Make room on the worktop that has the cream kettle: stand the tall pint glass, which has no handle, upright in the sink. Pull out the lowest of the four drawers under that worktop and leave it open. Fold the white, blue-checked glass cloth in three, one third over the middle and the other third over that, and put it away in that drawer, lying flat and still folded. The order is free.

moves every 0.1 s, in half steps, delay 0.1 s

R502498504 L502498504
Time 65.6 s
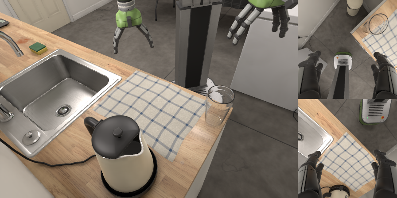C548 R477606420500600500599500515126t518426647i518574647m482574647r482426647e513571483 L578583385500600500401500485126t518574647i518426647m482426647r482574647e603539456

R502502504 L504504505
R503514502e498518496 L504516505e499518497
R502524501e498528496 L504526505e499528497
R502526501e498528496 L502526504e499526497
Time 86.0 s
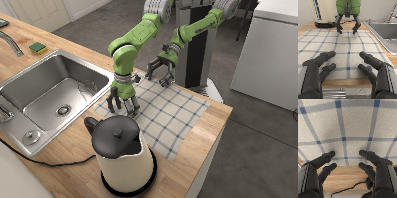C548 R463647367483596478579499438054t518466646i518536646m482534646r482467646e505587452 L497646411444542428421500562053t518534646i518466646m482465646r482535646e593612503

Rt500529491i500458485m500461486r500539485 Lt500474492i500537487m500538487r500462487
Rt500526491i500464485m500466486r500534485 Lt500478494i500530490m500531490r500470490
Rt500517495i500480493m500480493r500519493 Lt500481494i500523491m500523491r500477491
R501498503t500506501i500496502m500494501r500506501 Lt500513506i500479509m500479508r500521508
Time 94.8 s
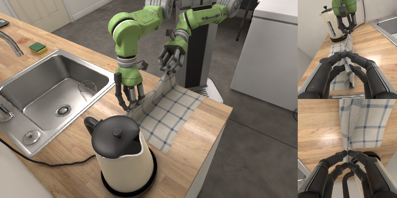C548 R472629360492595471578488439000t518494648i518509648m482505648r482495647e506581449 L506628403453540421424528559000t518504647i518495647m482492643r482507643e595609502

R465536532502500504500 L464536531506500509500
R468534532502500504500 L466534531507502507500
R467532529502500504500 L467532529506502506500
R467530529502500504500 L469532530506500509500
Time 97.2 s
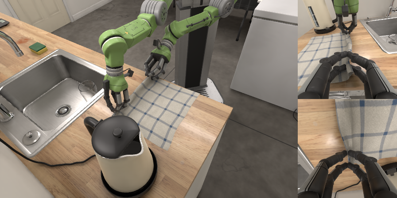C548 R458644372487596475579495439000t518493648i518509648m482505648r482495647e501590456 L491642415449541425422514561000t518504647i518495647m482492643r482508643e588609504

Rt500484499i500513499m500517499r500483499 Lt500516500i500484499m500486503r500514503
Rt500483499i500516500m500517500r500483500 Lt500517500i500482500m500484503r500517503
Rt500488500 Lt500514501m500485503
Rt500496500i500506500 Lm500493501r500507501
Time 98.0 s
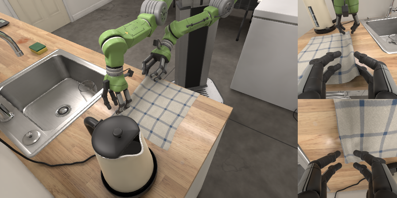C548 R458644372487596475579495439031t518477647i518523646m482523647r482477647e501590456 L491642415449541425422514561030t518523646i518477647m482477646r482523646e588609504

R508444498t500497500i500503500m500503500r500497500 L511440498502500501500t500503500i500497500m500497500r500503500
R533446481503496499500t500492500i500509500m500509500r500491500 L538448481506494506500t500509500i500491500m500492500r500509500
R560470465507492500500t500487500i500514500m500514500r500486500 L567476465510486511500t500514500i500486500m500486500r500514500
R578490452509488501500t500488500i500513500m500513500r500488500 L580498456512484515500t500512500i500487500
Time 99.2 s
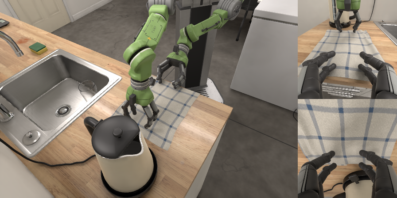C548 R482646356489598483585500448060t518462647i518538646m482538647r482462647e510572440 L510644404453542423414500552060t518538646i518462647m482463646r482537646e598614504

hold
hold
hold
hold
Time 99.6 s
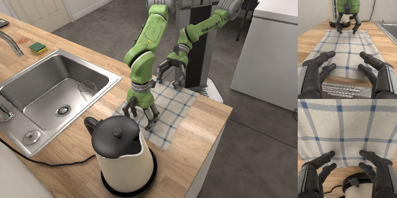C548 R482647355489598482585500448060t518462647i518538646m482538647r482462647e510571440 L510644404453542423414500552060t518538646i518462647m482463646r482537646e598614504

hold
R502498508
R501498510
hold
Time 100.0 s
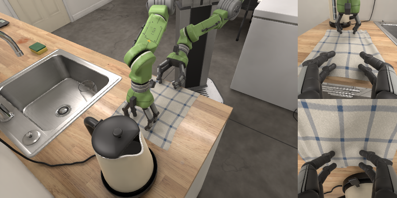C548 R481647356489598482585500448060t518462647i518538646m482538647r482462647e510573441 L510644404453543423414500552060t518538646i518462647m482463646r482537646e598614504

R501494506
hold
hold
R504498505
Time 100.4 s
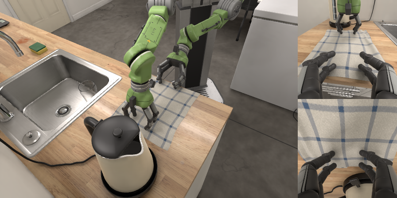C548 R481647356489598482585500448060t518462647i518538646m482538647r482462647e510573441 L510644404453542423414500552060t518538646i518462647m482463646r482537646e598614504

R503502507 L502500504
R503504507
R501506506 L501502503
R501506506 L502500501
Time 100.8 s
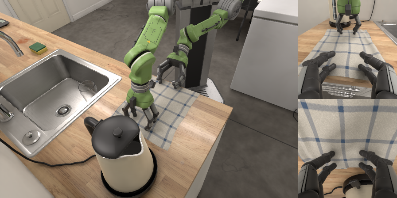C548 R481648356489598482585500448060t518462647i518538646m482538647r482462647e510572440 L510645404453542423414500552060t518538646i518462647m482463646r482537646e598614504

R503506507 L502500501
Rt500505500i500495501m500495500r500505500 L502500501t500495500i500505500m500504500r500496500
Rt500511498i500485498m500484497r500515497 Lt500493500i500510499m500510499r500490499
Rt500522495i500470493m500469492r500530492 Lt500498500i500502500m500502500r500498500
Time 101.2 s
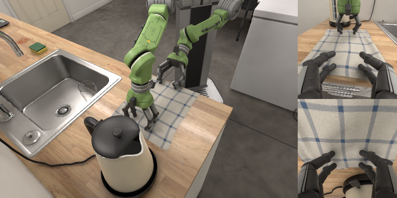C548 R481648356489598482585500448054t518466646i518536646m482534647r482467646e510571440 L510645404453542423414500552053t518534646i518466647m482466646r482534646e598614504

Rt500529491i500459485m500461485r500539485 Lt500496499i500506499m500506499r500494499
Rt500526491i500465485m500467486r500534486 Lt500488498i500516497m500515497r500485497
R504500505t500517495i500480492m500481493r500520493 Lt500496500i500505500m500504500r500496500
R504498505t500505501i500496502m500492500r500508500 Lt500497501i500503501m500503501r500497501
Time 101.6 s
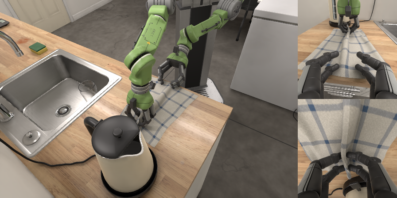C548 R481649356489598482585500448000t518489640i518505638m482508640r482493639e510571440 L510645404453543423414500552032t518525645i518477645m482477645r482523645e598614504

R503500507t500499503i500503505m500499503r500500503 Lt500496500i500506500m500505500r500495500
R503504507t500495504i500509506m500505504r500495504 L502500501t500486496i500519494m500519494r500481494
Rt500497503i500507505m500504503r500496503 L502504501t500498500i500503500m500503500r500497500
R503508507 Lt500504502i500492502m500493502r500507502
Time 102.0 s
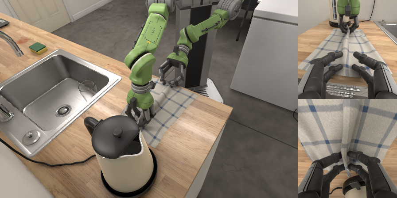C548 R481648356489598482585500448006t518488643i518510643m482511644r482489644e510569439 L511645404453542423414500552015t518518644i518487643m482486643r482513643e598614504

L500502500t500508503
Lt500504501m500491502
Ri500503502m500501501r500499501 L502502501i500497500m500494501
Lt500494500i500505500m500503501r500496500
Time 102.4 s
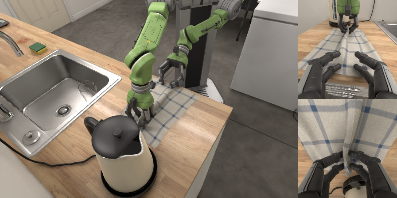C548 R481648356489598482585500448006t518489644i518510644m482512645r482488645e509569439 L510645404453542423414500552036t518526647i518474647m482476646r482525646e598614503

Rt500496502i500505502m500502501r500497501 Lt500495500
Rt500495503i500506502m500503501r500496501 Lt500495500
Rt500494503m500504501r500496501 Lt500495500i500505500m500505500r500495500
Ri500508503 Lt500499500i500501500m500502500r500498500
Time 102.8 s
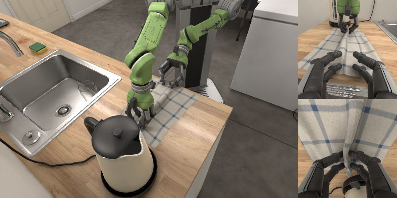C548 R481648356489598482585500448008t518488644i518512644m482515646r482485646e509568439 L511645404453542422414500552024t518520647i518480647m482479647r482521646e598614504

Rt501493503i500508503 Lt500493497i500511496m500511496r500490497
R500510507t501492503i500508503 L500504500t500499500i500502500m500503500r500498500
Rt501491504i500509503 Lt500495499i500507498m500507498r500494498
Rt500500502i500499502m500495500r500505500 Lt500491497i500512495m500513495r500487495
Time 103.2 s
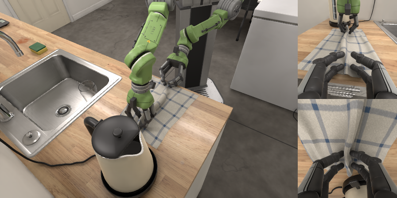C548 R481648356489598482585500448013t519486645i518515645m482517647r482483647e509568439 L510645404453542422414500552015t518516646i518485646m482485646r482516645e598613503

Rt500502501 Lt500498501i500502501m500502501r500498501
Rt500503501i500497501m500494500r500505500 Lt500498501i500500502m500501502r500500502
R502512508t500504500i500495500m500494500r500505500 L502502501t500501503i500497504m500499503r500502503
Rt500504501i500495500m500494500r500505500 Lt500497501i500502502m500501502r500498502
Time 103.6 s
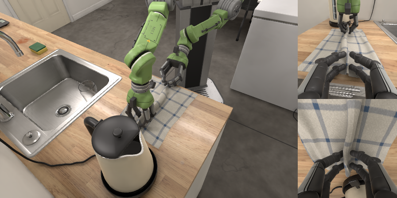C548 R482648356489598482585500448008t519489646i518513647m482511647r482489647e509569439 L511645404453542422414500552007t518511646i518489646m482489646r482512646e598614503

R500510507t500504500i500495500m500494500r500505500 Lt500496501i500504501m500503501r500497501
Rt500504501i500495501m500494500r500505500 Lt500495500i500505500m500504501r500496501
R501508506t500504500i500495500m500493499r500506500 Lt500494500i500506500m500505500r500494500
Rt500505500i500494500m500492499r500507499 Lt500494500i500506500m500506500r500494500
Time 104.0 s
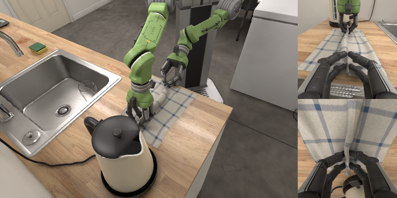C548 R481647356489598482585500448002t518493647i518510647m482508648r482491648e509569439 L511645404453542422414500552000t518507647i518493647m482491647r482510648e598614503

Rt500500499i500493499r500508498 Lt500494499i500507499m500507499r500492499
Rt500506497i500490496m500488495r500511495 Lt500494499m500507499r500491499
Rt500517491i500476487m500473485r500526486 Lt500491496i500513494m500512495r500487494
Rt500527485i500465477m500462473r500538474 Lt500481489i500527484m500526485r500473484
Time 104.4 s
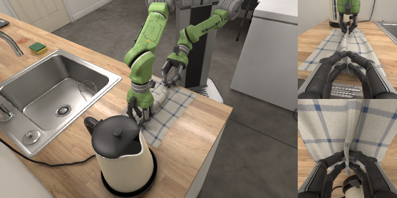C548 R482647356490598482585500448000t518493647i518509647m482508649r482491649e509569439 L510645404453542422414500552000t518505648i518493649m482492649r482508649e598614503

Rt500529482i500461473m500458469r500542470 Lt500472482i500540472m500539473r500461472
Lt500471481i500542470m500541471r500458470
Rt500528483m500459470
Ri500461474
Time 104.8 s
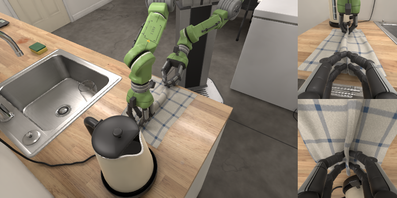C548 R481648356489598482585500448000t518494647i518509647m482507649r482492648e509569439 L510645404453542422414500552000t518503647i518494648m482493648r482508648e598614503

hold
hold
hold
hold
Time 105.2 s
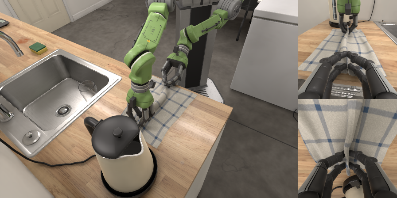C548 R481648356489598482585500448000t518494647i518509647m482507649r482492648e509569439 L510645404453542422414500552000t518503647i518494648m482493648r482508648e598614503

hold
hold
hold
hold
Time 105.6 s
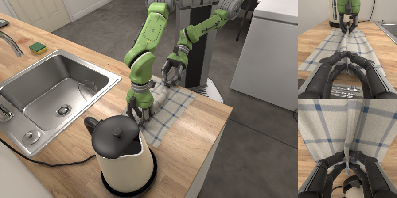C548 R481648356489598482585500448000t518494647i518509647m482507649r482492648e509569439 L510645404453542422414500552000t518503647i518494648m482493648r482508648e598614503

hold
R503508507
hold
hold
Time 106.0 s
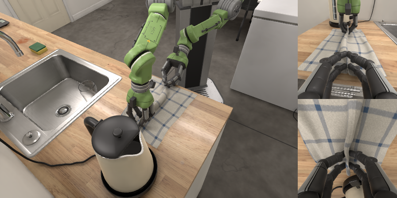C548 R481648356489598482585500448000t518494647i518509647m482507649r482492648e510570440 L510645404453542422414500552000t518503647i518494648m482493648r482508648e598614503

hold
hold
R501510506
hold
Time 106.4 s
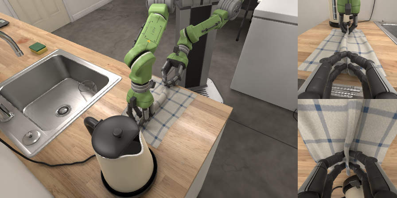C548 R481648356489598482585500448000t518494647i518509647m482507649r482492648e510570440 L510645404453542422414500552000t518503647i518494648m482493648r482508648e598614503

hold
hold
hold
R503508507
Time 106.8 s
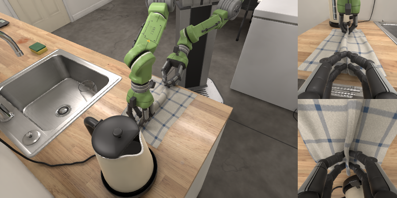C548 R481648356489598482586500448000t518494647i518509647m482507649r482492648e509569439 L510645404453542422414500552000t518503647i518494648m482493648r482508648e598614503

hold
hold
hold
R501510506
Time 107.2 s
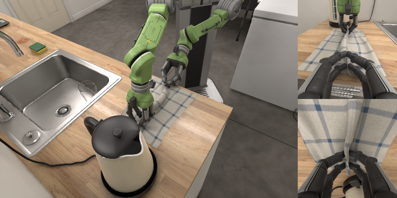C548 R481648356489598482585500448000t518494647i518509647m482507649r482492648e510570440 L510645404453542422414500552000t518503647i518494648m482493648r482508648e598614503

hold
hold
R503508507
hold
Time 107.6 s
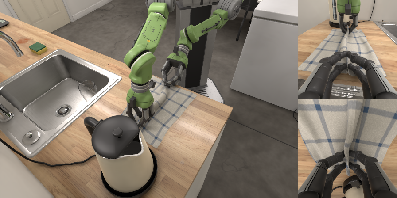C548 R481648356489598482585500448000t518494647i518509647m482507649r482492648e510570440 L510645404453542422414500552000t518503647i518494648m482493648r482508648e598614503

hold
hold
R501510506
hold
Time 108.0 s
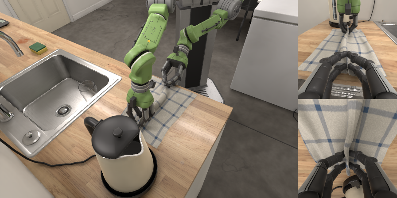C548 R481648356489598482585500448000t518494647i518509647m482507649r482492648e510570440 L510645404453542422414500552000t518503647i518494648m482493648r482508648e598614503

hold
hold
hold
hold
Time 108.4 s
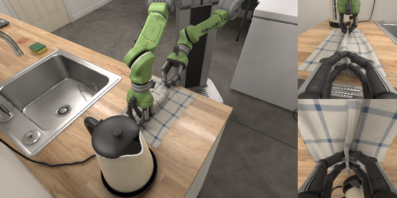C548 R481648356489598482586500448000t518494647i518509647m482507649r482492648e509569439 L510645404453542422414500552000t518503647i518494648m482493648r482508648e598614503

R503508507
hold
hold
hold
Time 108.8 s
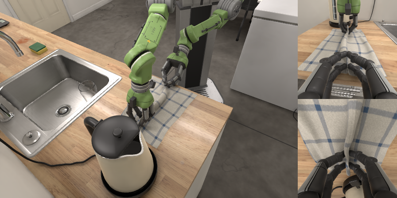C548 R481648356489598482585500448000t518494647i518509647m482507649r482492648e510570440 L510645404453542422414500552000t518503647i518494648m482493648r482508648e598614503

hold
hold
R503484507 L503482502
R507460507 L504456500
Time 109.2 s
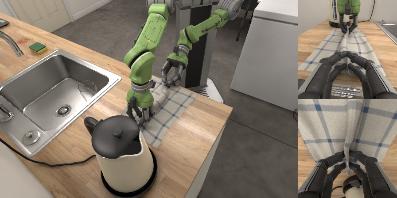C548 R482647356489598482585500448000t518493647i518509647m482507649r482492648e510572441 L511645404453543423414500552000t518503647i518494648m482493648r482508648e598614504

R508438505 L504434498
R509432508 L504432500
R509438508 L507442504
R507452507 L506452502
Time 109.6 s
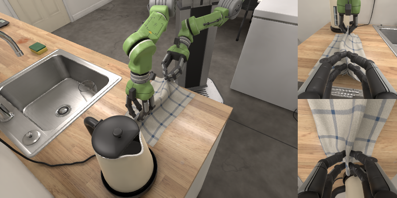C548 R483635356489598482585500448000t518493647i518509647m482507649r482492648e511575443 L511632404453542423415500552000t518503647i518494648m482493648r482508648e598612504

R504472505 L504472500
Rt500523488i500468481m500465478r500535479
Rt500517492i500477488m500474485r500526486
Rt500515493i500479490m500477487r500523488
